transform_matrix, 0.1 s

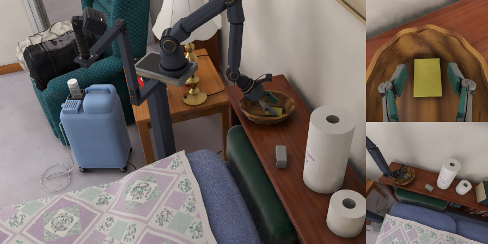R 557 51 42, 69 25 -68, 34 -94 0, 67. Camera 1071 -1263 1211, -45 60 -66, 84 53 -10
matrix: 0.641 0.339 0.689 0.557 0.231 -0.941 0.248 0.051 0.732 0.000 -0.682 0.042; gripper: 0.067

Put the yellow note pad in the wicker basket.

matrix: 0.641 0.339 0.689 0.556 0.231 -0.941 0.248 0.051 0.732 0.000 -0.681 0.063
